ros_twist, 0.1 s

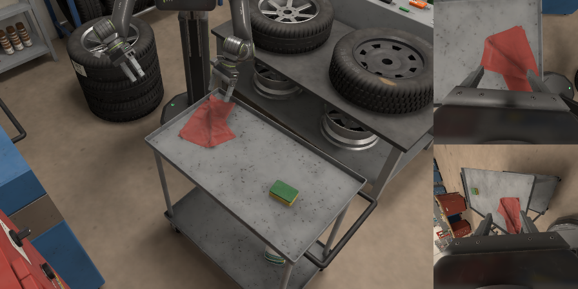R 623 -135 1070, 39 55 -74, -35 -66 -67, 60. L 583 183 955, 33 -28 -90, -75 -66 -6, 96. Camera 1772 280 2001, -65 -6 -76, -6 100 -3

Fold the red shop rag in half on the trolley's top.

right_twist: {linear: {x: 0.000, y: 0.000, z: 0.000}, angular: {x: 0.00, y: 0.00, z: 0.00}}
right_gripper: {position: 0.060}
left_twist: {linear: {x: 0.080, y: 0.038, z: -0.102}, angular: {x: 0.14, y: 0.36, z: 0.51}}
left_gripper: {position: 0.070}
